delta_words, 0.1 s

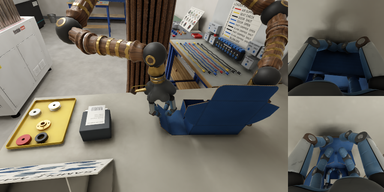R 114 467 452, 24 97 2, 65 -17 74, 30, tips 0 -25 179, 30 -4 180, 0 25 179, -25 0 179. L 478 538 462, 0 100 6, 78 4 -63, 10, tips 0 16 170, 12 6 168, -2 -13 169, -13 -3 169. Base. Camera 549, 4 64 76, 100 -6 0

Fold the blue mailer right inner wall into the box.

R right 29 up 3 away 1 tipright 1 close 1t500500500i484514493m500500500r500500500 L left 2 down 11 away 2 tipaway 0 close 10t500495498i492494496m501510494r510504494 B500500500
